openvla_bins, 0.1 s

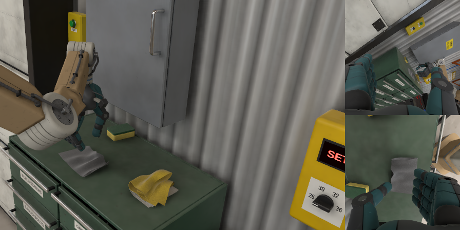R -284 62 1109, -7 90 43, -69 26 -67, 60, tips 0 -44 180, 43 41 184, 14 41 184, -14 41 184, -43 41 184. L -893 -24 1176, 88 -8 47, 33 -59 -73, 156, tips 0 96 180, 43 -93 184, 14 -93 184, -14 -93 184, -43 -93 184. Camera 634, 9 -91 -40

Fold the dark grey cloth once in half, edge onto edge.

139 132 140 134 136 124 92 128 131 128 128 126 128 128 126 128 128 126 128 128 126 128 128 128 127 128 128 128 255 128 128 128 128 128 128 128 128 128 128 128 128 128 128 128
